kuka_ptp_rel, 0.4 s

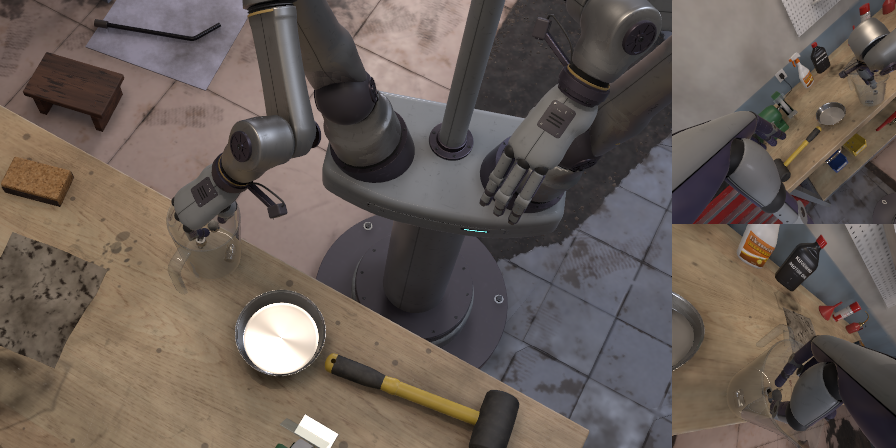R joints -10 -4 133 -60 64 89, 342 -374 109, -23 -3 -97, 62 -78 -12, 1, tips 16 32 137, 24 67 138, 6 32 80, -11 28 70. L joints -65 -5 93 -30 79 35, 287 81 365, 0 0 -100, -90 45 0, 106, tips 17 12 136, 28 -115 137, 5 -116 138, -18 -116 134. Camera 938 -63 1419, -44 -7 -90, -21 98 2

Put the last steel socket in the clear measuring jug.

R: PTP_REL {A1 0.03, A2 0.08, A3 -0.30, A4 0.08, A5 0.09, A6 -0.22}
R: GRIP(8.3)
R: SET_thumb({thumb_x 0.3, thumb_y -6.8, thumb_z 0.3})
R: SET_index({index_x 0.7, index_y 6.8, index_z 0.3})
R: SET_middle({middle_x 0.0, middle_y 0.5, middle_z 2.7})
R: SET_ring({ring_x 0.0, ring_y 0.0, ring_z 3.6})
